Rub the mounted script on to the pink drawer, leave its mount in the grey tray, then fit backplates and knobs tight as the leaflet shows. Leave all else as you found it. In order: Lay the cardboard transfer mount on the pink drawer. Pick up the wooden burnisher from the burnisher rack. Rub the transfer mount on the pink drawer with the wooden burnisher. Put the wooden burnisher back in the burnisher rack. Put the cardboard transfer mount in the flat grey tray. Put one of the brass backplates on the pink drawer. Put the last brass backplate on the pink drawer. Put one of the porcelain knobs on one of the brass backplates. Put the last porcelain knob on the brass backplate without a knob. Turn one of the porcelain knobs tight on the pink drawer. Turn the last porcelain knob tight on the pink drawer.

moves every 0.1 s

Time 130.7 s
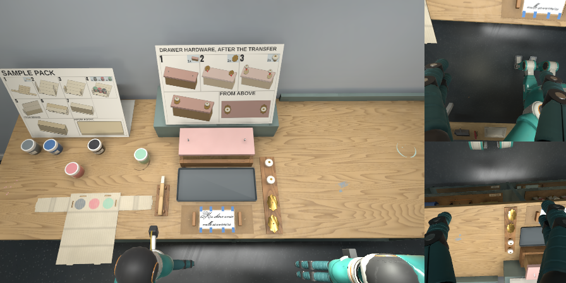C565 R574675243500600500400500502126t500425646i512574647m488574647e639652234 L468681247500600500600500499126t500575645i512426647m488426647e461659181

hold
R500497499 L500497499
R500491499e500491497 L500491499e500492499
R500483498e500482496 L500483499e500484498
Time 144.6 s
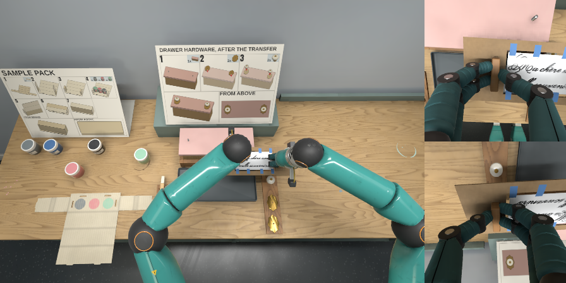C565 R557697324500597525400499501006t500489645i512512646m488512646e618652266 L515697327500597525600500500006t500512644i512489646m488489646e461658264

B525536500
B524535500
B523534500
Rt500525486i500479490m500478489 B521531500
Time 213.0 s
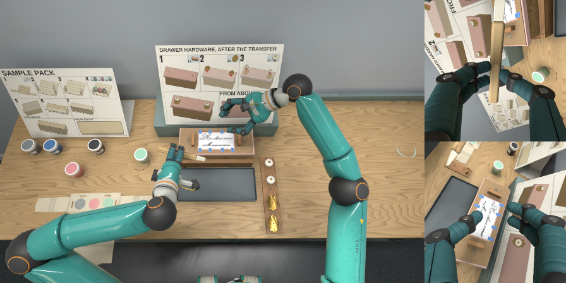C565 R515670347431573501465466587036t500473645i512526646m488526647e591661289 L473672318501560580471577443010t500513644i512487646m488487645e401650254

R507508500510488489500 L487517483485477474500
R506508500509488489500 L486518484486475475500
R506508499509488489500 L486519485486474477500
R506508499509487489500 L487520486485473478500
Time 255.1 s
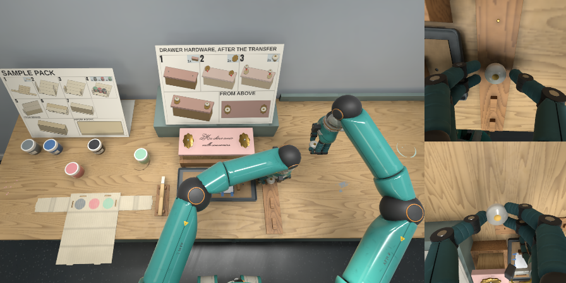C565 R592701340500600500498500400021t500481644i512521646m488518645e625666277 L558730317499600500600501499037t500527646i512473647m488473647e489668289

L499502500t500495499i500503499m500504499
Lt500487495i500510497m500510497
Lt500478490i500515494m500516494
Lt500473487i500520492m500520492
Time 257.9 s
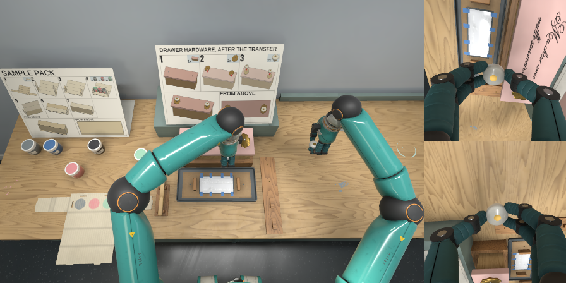C565 R592701340500600500498500400021t500481644i512520646m488518645e625666277 L513693328500600500493500600022t500520645i512482646m488480646e453642283

R477495502500497500500 L478499508499457500500
R464493502500495500500 L477499509499457500500
R454493502500494500500e472493514 L476500510500458501500t500478491m500518493e491494494
R447492504500492500500e465487514 L477500510500458501500e493494494
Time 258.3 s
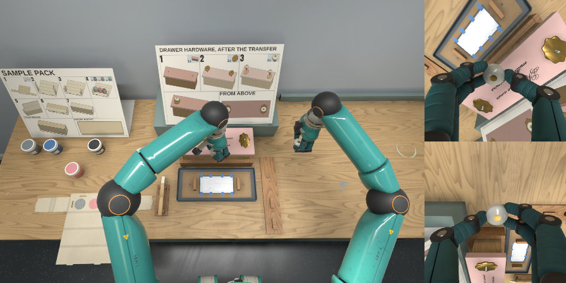C565 R577698341500600500504500400021t500481644i512520646m488518645e616664282 L503693332500600499434501575022t500520645i512482646m488480646e449640281

R445491505500491500500e459485513 L478499511500458500500e493496496
R445492506500491500500e456489513 L478501513500457500500e494498497
R447493506500491500500e454492511 L478502515501457500500
R450496506500492500500 L477503516501457500500t500479491i500515494m500517493
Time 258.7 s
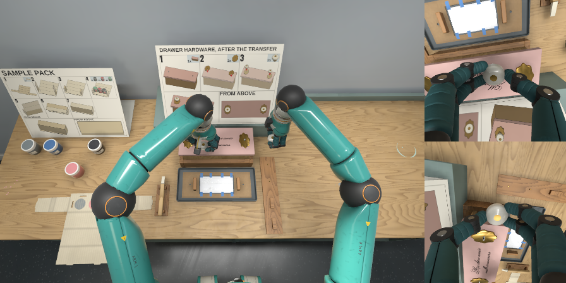C565 R551695344500600499520499402021t500481644i512520646m488518645e597659288 L492694338500600500401500513022t500520645i512482646m488480646e446639279

R455499506501493500500 L476503517500458500500
R462502506501494500500 L476504519500461500500
R468504506500496500500 L476505519500465500500
R475505505500498500500 L479504516500477500500t500482493i500513495m500515495
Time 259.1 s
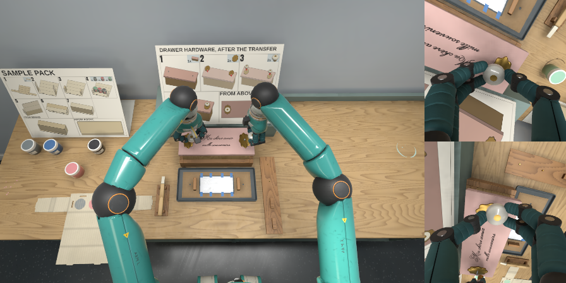C565 R535696347500600499527499404021t500481644i512520646m488518645e579659290 L482695346501600500409501459022t500520645i512482646m488480646e446641281

R481504504 L483503512500489501500
R490502503501499501500 L492501506500496501500
L498500502m500515494
R501500500500500500500 Lt500486495i500510497m500512496
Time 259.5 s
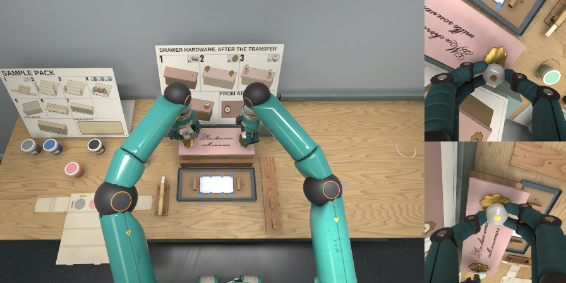C565 R532697348500600500528500404021t500481644i512520646m488518645e573660290 L479696348500600500412500453022t500520645i512481646m488480646e446643282

hold
hold
R499503501497500499500 L501503499501500497500
R498506501494500499500 L501505498502500495500
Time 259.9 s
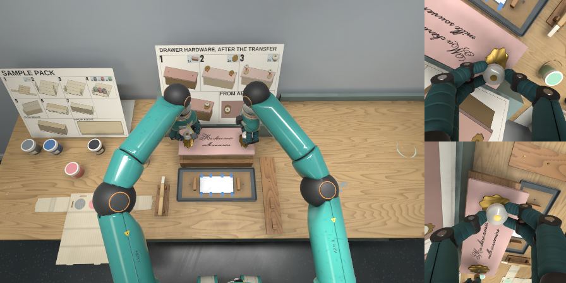C565 R532698348501600497528497404021t500481644i512520646m488518645e571660290 L479697348503600501412503453022t500520645i512481646m488480646e445643282

R497506499495500499500 L500505499t500486495m500511496
R498504499 L500504500
R501502500 L502503499
R502503500 Li500511496m500512496
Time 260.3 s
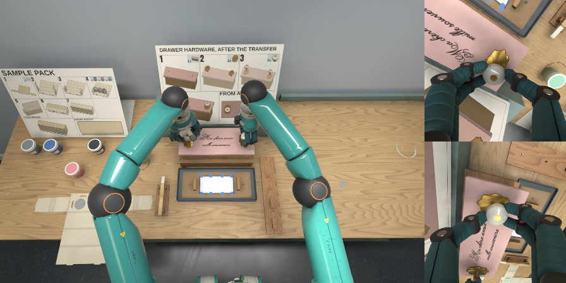C565 R531699348501600494528494404021t500481644i512520646m488518645e566661290 L479698348504600502412505453022t500520645i512481646m488480646e443643281

R501504500 L500504499t500483493i500512495m500514495
R500506499 L500505500t500480492i500514494m500516494
L500503501t500479491i500515494m500517494
Lt500482492i500513495m500515494
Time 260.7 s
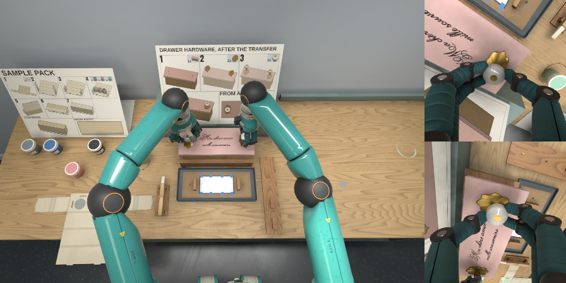C565 R531699347501600494528494404021t500481644i512520646m488518645e568661290 L479699348504600501412504453022t500520645i512482646m488480646e442643281

Lt500485494i500511496m500513495
Lt500486495i500510497m500512496
Lt500485495
Lt500485494
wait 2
L501499501
Lt500482493i500513495m500515495
Lt500480492i500515495m500516494
Lt500479491i500515494m500517494
R501504500
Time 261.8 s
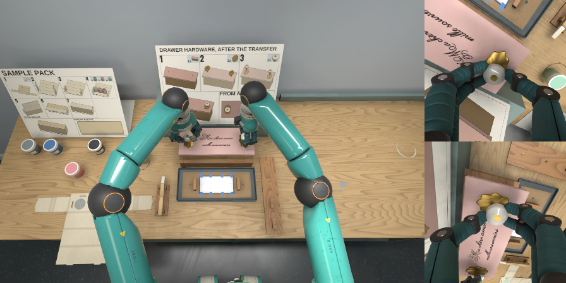C565 R531699347501600494528494404021t500481644i512520646m488518645e568661290 L479699348504600501412504453022t500520645i512482646m488481646e442643281

R501502500 Lm500516494
R500500500 Li500514495
R500498500
L500499500500500499500
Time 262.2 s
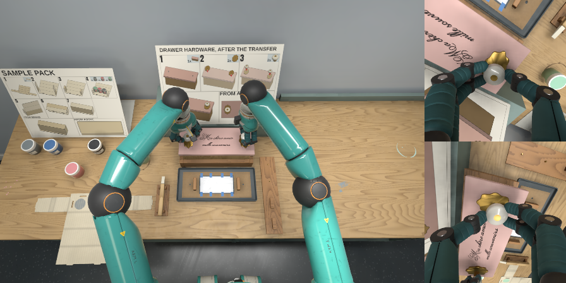C565 R531698347501600494528494404021t500481644i512520646m488518645e566661290 L479699348504600501412504453022t500520645i512482646m488481646e442643281

R501498500
Lt500480492
Ri500476490
hold
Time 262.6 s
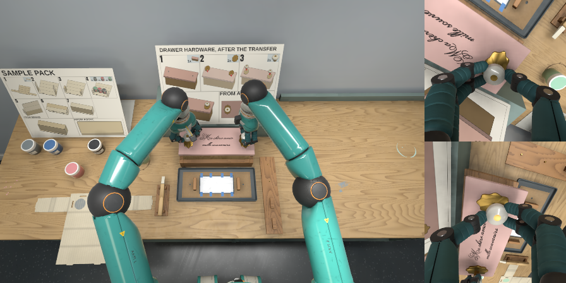C565 R531698347501600494528494404021t500481644i512520646m488518645e566661290 L479699348505600501412505454022t500520645i512482646m488481646e442644281

hold
R501501501
hold
R500502501499500500500 Lt500481492i500513495m500515494
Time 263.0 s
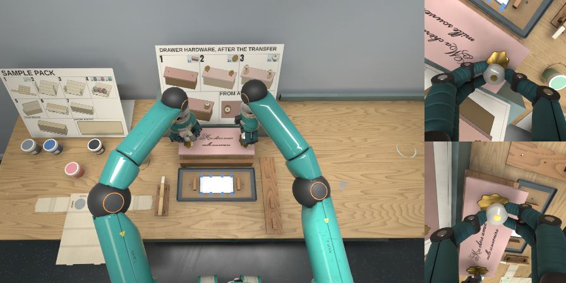C565 R531698348501600494528494404021t500481644i512520646m488518645e566661290 L479699348505600501412505453022t500520645i512482646m488481646e442643281

R500502501
R501502500500500500500
R501502500
R500503500
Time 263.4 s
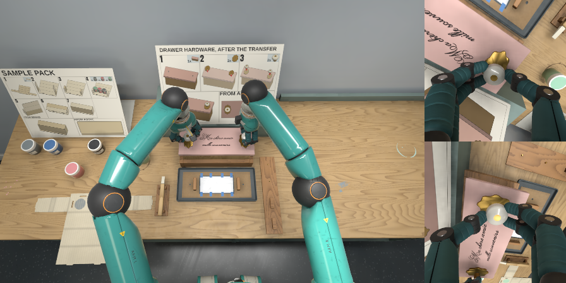C565 R531699348501600493528493404021t500481644i512520646m488518645e566661290 L479699348505600501412505453022t500520645i512482646m488481646e442643281

R499504500
hold
hold
hold
hold
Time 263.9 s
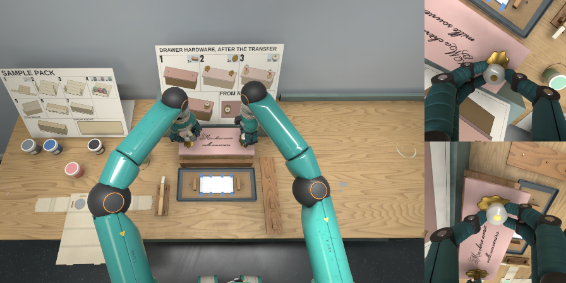C565 R531700348501600493528493404021t500481644i512520646m488518645e567662290 L479699348505600501412505453022t500520645i512482646m488481646e442644281

hold
R502500500500524500500 L500500500500525500500
R503500500500549500500e513498501 L500501501500549500500
R504500500500558500500 L500501502500557500500
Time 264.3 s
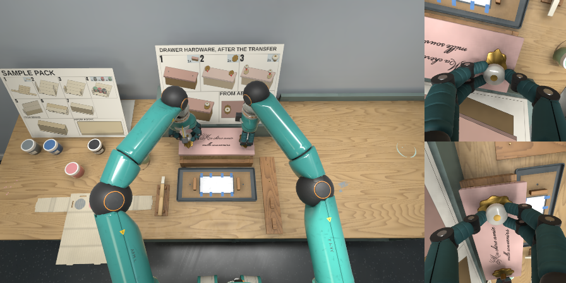C565 R531700348498600494482494402021t500481644i512520646m488518645e569662290 L479699348505600498400505498022t500520645i512482646m488481646e442646282

R504500500500559500500 L500501501500558500500e505507506
R504501499499559500500 L501501502500559500500
R505501498499559500500 L501500502500559500500
R505500497500559500500e522498500 L501500502500559500500t500480492i500514495m500516494
